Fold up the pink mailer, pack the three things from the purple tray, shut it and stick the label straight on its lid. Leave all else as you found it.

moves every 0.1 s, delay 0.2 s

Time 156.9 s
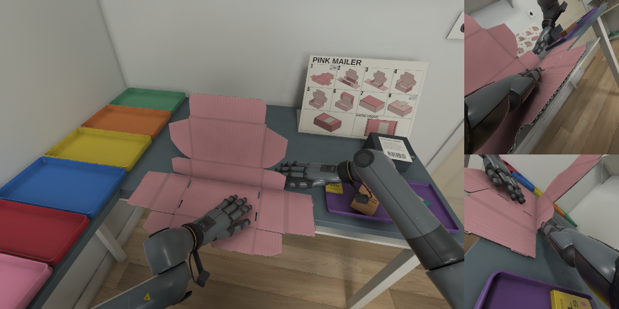C541 R560644364480597512414477546028t558603574i533642596m506653602r478644597e603607262 L498648331522595524439533428028t558397574i533357596m506347601r478356597e401614249 E509541

R497499478499505500500 Lm500507507
R493498477499505500500 Li500499500r501501502
R489497477499507499500
R486497476499509498500i500500501 Li500500501m500508508
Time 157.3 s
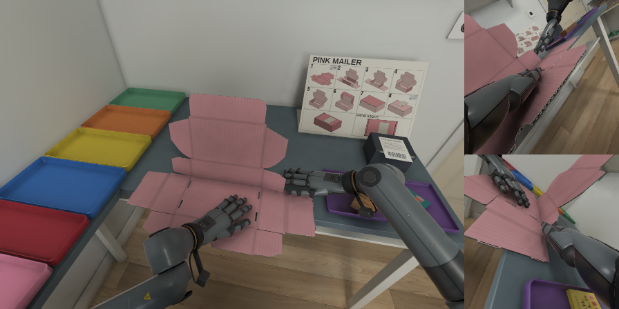C541 R559643354482598512418478553028t558603574i533643596m506653602r478644597e606609251 L498648331522595524439532428028t558397574i533357596m506347601r478356597e401614249 E509541

R483497476499510498500 Li500501501r500500501
R481497478499511499500 Li500501500r501501502
R478497482499511499500i500498502 Li500499498m500508508r501503503
R476498485498511499500i500497503 Li500499499m500508509r501501501
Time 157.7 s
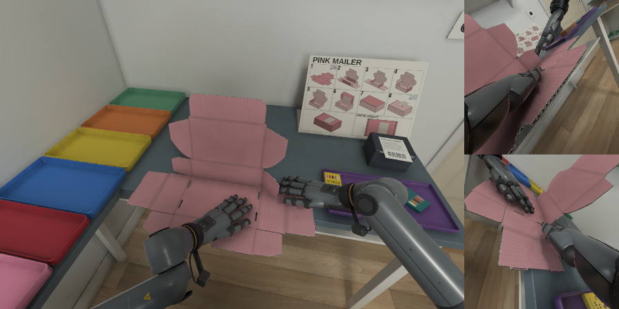C541 R553642344486598513426481565028t558603574i533643597m506653602r478644597e606612240 L498648331522595524439532428028t558397574i533357597m506347601r478355597e401614249 E509541

R475498488498511499500i500498502 Lr501502503
R476498490499511499500i500501498 Li500499498r501500500
R478499494500510499500i500502498 Li500498497m500506507r500499500
R481500498500508499500i500502497
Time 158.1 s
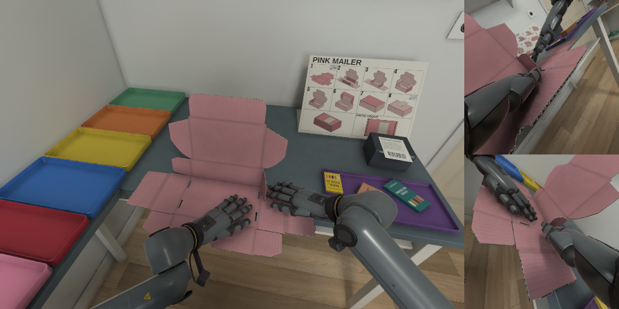C541 R543641337490599513439483577027t558603574i533640600m506653602r478644597e600618235 L498648331522595524439533428028t558397574i533357596m506347602r478356598e401614249 E509541

R488501500i500503496 Li500499499
Lr501504504
Ri500503497 Lr500501500
Ri500501498 Li500498497r501504504
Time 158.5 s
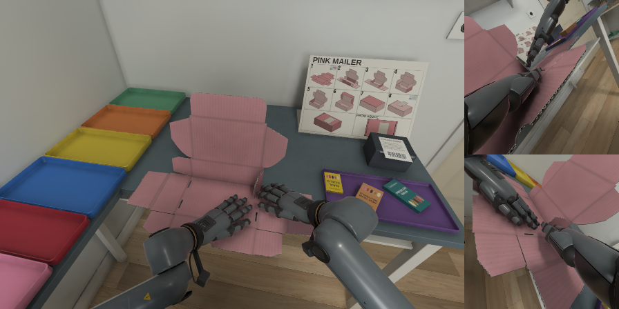C541 R537640336492599514447484583028t558603574i533642597m506653602r478644597e595621235 L498648331522595524439533428029t558397574i533357596m506347601r478355597e402614249 E509541

Ri500501499 Li500499498m499507507r500499498
Lr500499497
R502500500 Lr500498497
R509500495500498500500 Li500498498m499505505r500499497
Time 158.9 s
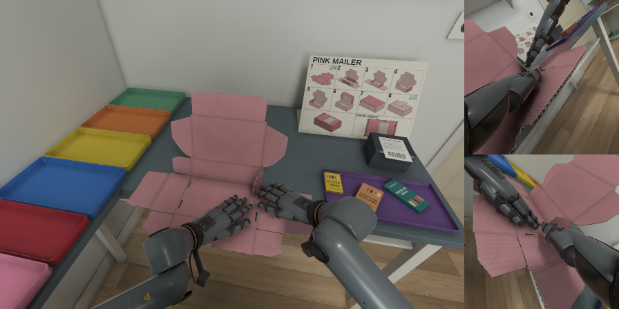C541 R537640336492599514446484583029t558603574i533644595m506653602r478644597e595621235 L498648331522594525439533428028t558397574i533357597m506348603r478357599e401614249 E509541

R517499490500497500500i500499501 Li500499499r500499497
R521499487500496501500 Li500498497r500499496
R523499485500495501500
R522499481501494501500e515487475 Lm499506506r500502499
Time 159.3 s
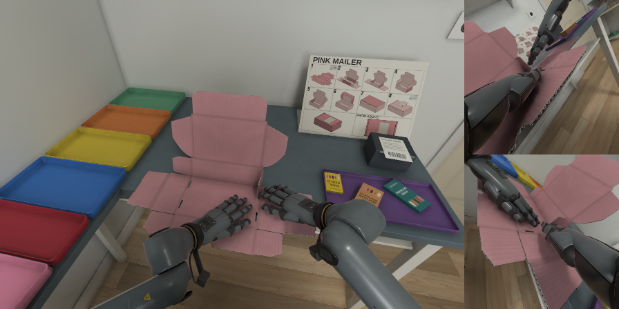C541 R542640333491599514444484581029t558603574i533643595m506653602r478644597e600618230 L498648331522594524439533428028t558397574i533357596m506347602r478356598e401614249 E509541

R521498478501494501500i500500501e514486472 Li500500499r500500499
R518499475501493501500e514484470 Li500501500r500501502
R515501473502493501500 Li500499499
R511502474502494502500 Lr500502503
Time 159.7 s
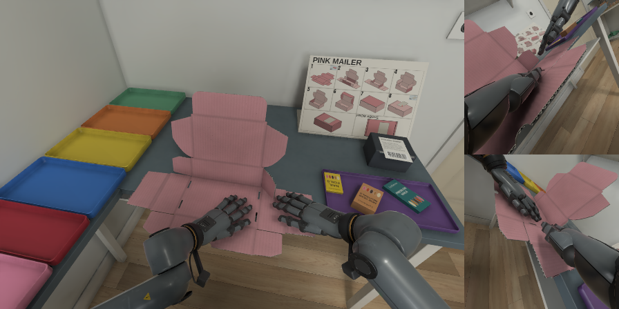C541 R551639324488598515437481575029t558603574i533644596m506653602r478644597e607612218 L498648331522595524439533428028t558397574i533357597m506347601r478356595e401614249 E509541

R507502475501494502500 Li500499498r500500501
R504504475501493502500 Li500500498r500501502
R502507475502493503500 Lr500500501
R500509475502494503500 Li500499499r500501502
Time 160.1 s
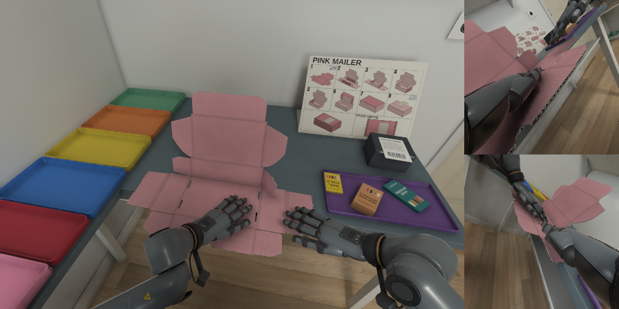C541 R555640312484597517430477568029t558603574i533643597m506653602r478644597e610604205 L498648331522595524439532428028t558397574i533357597m506347601r478356596e401614249 E509541

R498510476501495502500 Li500500499r500500501
R496508480501496502500e496493482 Li500499498
R495507483501496502500e471517479 Li500499497r500499500
R497506487500497501500e456530481 Li500501499r500502502
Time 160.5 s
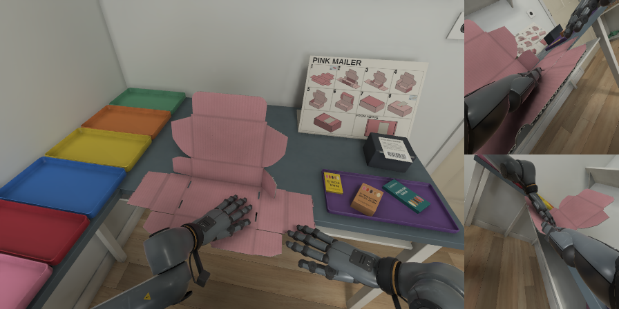C541 R555643301479596518426472560029t558603574i533643597m506653602r478644597e609599195 L498648331522595524439532428028t558397574i533357596m506347601r478355597e401614249 E509541

Re472519491 Li500501501r500503504
R500501499 Li500501502r501504504
Li500502503r500500499
Li500500501r500502502
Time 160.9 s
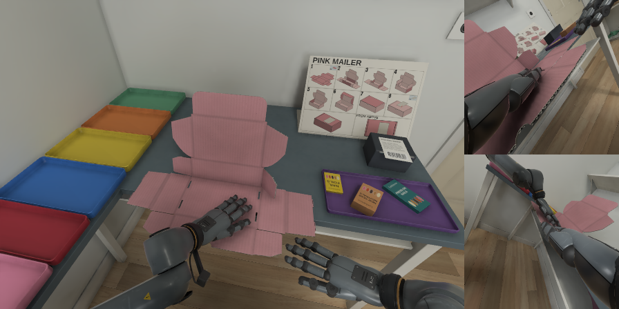C541 R554645297477595519424470558029t558603574i533643597m506653602r478644597e598607190 L498648331522595524439532428028t558397574i533357595m506347601r478356598e402614249 E509541

Re492506500 L499504499i500501501m499506507r500500499
Re489505500 L499502500e498494506
R500501501e494497500 L499498500i500500501e498490506
Re498491500 L499494500e499488504
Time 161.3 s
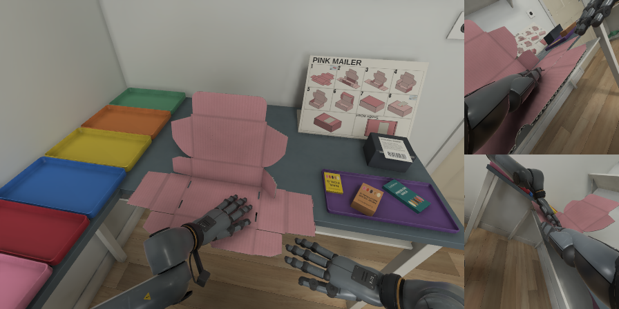C541 R554645297477596518424470558029t558603574i533643597m506653602r478644597e595608189 L498648331522595524439532427028t558397574i533358596m506347601r478356597e401613249 E509541

Re498489500 L499490500e499486503
Re497487500 L499486500i500500499m499504504e499484502
Re497485500 L500483500m500498498r500500501e500483501
Re497485501 L500482500i500500499m500495494e500482501
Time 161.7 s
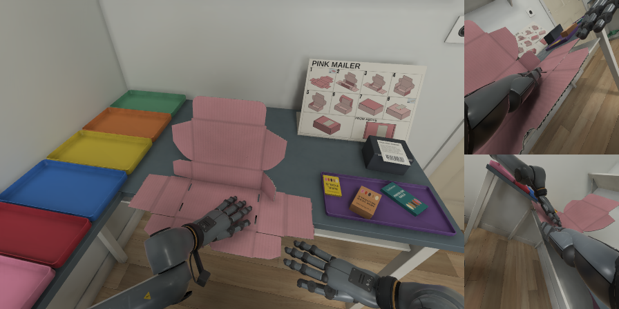C541 R554650297477596518424470558029t558603574i533643597m506653602r478644597e594609189 L498649331521595522439530427026t558397574i533357597m506353608r478356596e401612250 E509541

Re497485501 L500482500i500501500e500482500
Re497485501 L500483500i500501500m500497496e500483500
Re497486501 L500484500i500501500m500498498e500484500
Re498488501 L500486500i501496495e500485500
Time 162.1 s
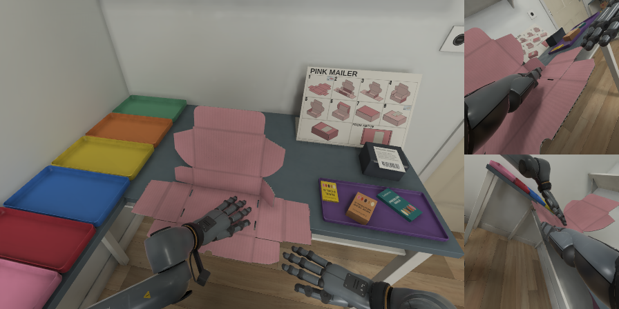C541 R554658297477596518424471558029t558603574i533643597m506653602r478644597e593610189 L498649331521595522439530427026t558397574i533361601m506348603r478356597e401612250 E509541

R499499500e498489501 L500488500e500488500
Re499492501 L500491500e500491500
L500494500e500494500
L500497500e500497500
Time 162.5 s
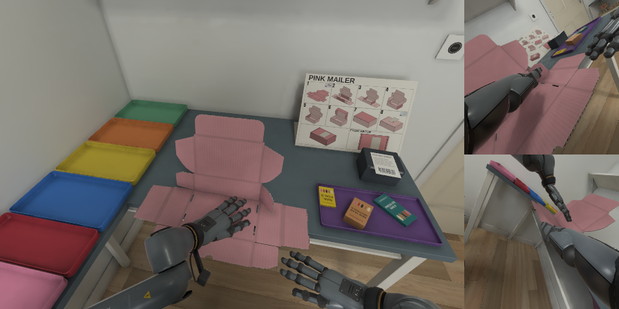C541 R553664297477596518424471558029t558603574i533643597m506653602r478644597e592611190 L498650331520595522439530427027t558397574i533361601m506347601r478356597e401613250 E509541

Le500499500
hold
hold
R501507497501498501500 L499498503499504501500
R501516493502497503500 L497496507499507502500
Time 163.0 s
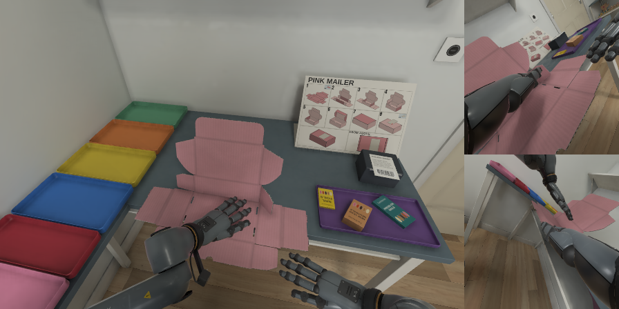C541 R553665297477596518424471558029t558603574i533643597m506653602r478644597e592612190 L498650331520595522439530427027t558397574i533360600m506347601r478356597e401613250 E509541

R501520492502496503500 L495494510499509503500
R499520493502496503500 L496494510498510503500
R496520493502497503500 L496494510498510503500i500501500
R493521492502497503500 L495494511498510503500i500497496
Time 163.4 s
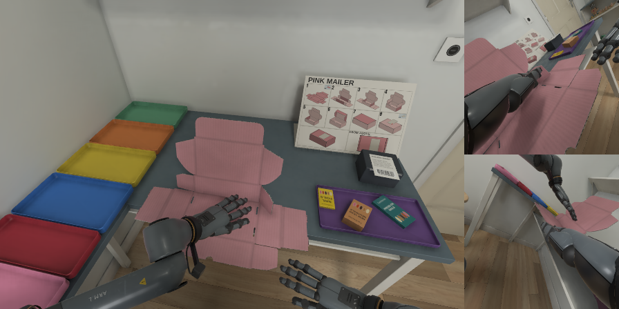C541 R554672294473594519422466553029t558603574i533643597m506653602r478644597e592611190 L496648334519596518430527434027t558397574i533360600m506347601r478356597e395605261 E509541

R488522494502497503500 L495494511498511503500
R484522497502498503500 L495495511497511503500
R481517499501498502500 L495496512497511503500
R479512501501498501500 L495497513498512503500
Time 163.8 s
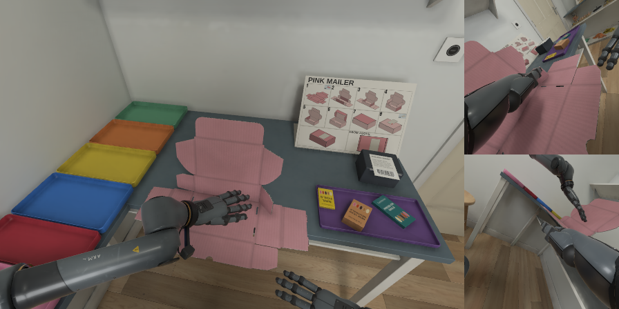C541 R549682292467592521422461549029t558603574i533643597m506653602r478644597e589614192 L494646339517598512419521445027t558397574i533361601m506347601r478356597e391593274 E509541

R476507504 L494498513498512504500
R475504505e488509505 L494499513498512504500i500501500
R473502507500499500500e487510506 L494499512498512504500i500497496
R471502508 L494499512499512503500
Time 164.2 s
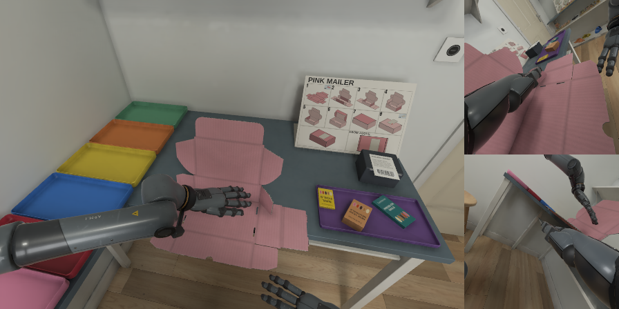C541 R539687292465591522422459547029t558603574i533643597m506653602r478644597e585618194 L492645344513599507409514461027t558397574i533360600m506347601r478356597e391581285 E509541

R471502508 L495500512499512503500
R472500507 L495500512499512504500
R474498507500499500500 L496499511499512504500
R475498507 L496498511499512503500i500501500
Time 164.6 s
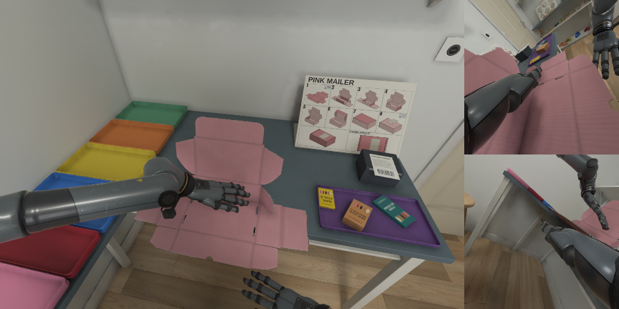C541 R527687296465591521421459546029t558603574i533643597m506653602r478644597e580621197 L489645349509600503403509478027t558397574i533360600m506347601r478356597e395576292 E509541

R476498508 L496499510499511503500i500497496
R477497509500500499500 L496500510500511504500
R479496508 L496500510500510503500
R480495507500499500500 L495500509499509503500
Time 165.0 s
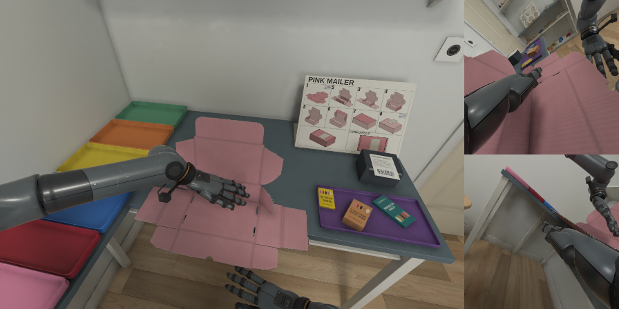C541 R516687299465591520421459545029t558603574i533643597m506653602r478644597e575624201 L487644354504600501400504496026t558397574i533361601m506347601r478356597e399576297 E509541

R482496507e486505507 L496500508499509503500i500501500
R484496506 L497501508500508503500
R490498503 L498500505
Li501495494
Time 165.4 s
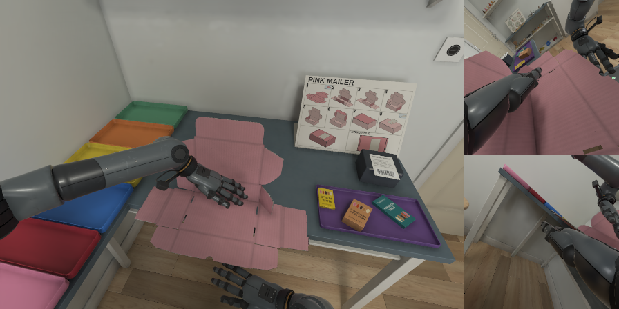C541 R507685302465592520420460545029t558603574i533643597m506653602r478644597e569627204 L485644358500600500401500510026t558397574i533361602m506347601r478356597e404577300 E509541

L500500499500500500500
hold
L500500500
hold
